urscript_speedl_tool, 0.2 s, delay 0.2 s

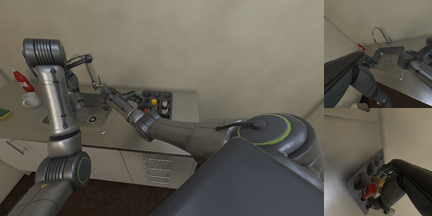R -152 641 679, 72 68 -9, 1 12 99, 76, tips 18 9 148, 25 103 149, 5 102 149, -15 103 145, -31 99 132. L -359 364 460, 0 100 0, 63 0 -78, 114, tips 18 13 147, 25 -124 148, 5 -124 149, -15 -125 145, -33 -123 122. Camera 749, 0 69 73, 100 0 0

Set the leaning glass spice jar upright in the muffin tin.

speedl(in_tool([-0.001, 0.001, 0.056, 0.00, 0.00, 0.00]), a=5) # right
rq_move(133) # right
set_thumb([0.001, 0.039, 0.000]) # right
set_index([0.000, -0.036, 0.000]) # right
set_middle([0.000, -0.032, 0.000]) # right
set_ring([0.000, -0.036, 0.000]) # right
set_little([-0.005, -0.035, 0.000]) # right
speedl(in_tool([0.000, 0.000, 0.000, 0.00, 0.00, 0.00]), a=5) # left
rq_move(0) # left
set_thumb([0.000, 0.000, 0.000]) # left
set_index([0.000, 0.000, 0.000]) # left
set_middle([0.000, 0.000, 0.000]) # left
set_ring([0.000, 0.000, 0.000]) # left
set_little([0.000, 0.000, 0.000]) # left
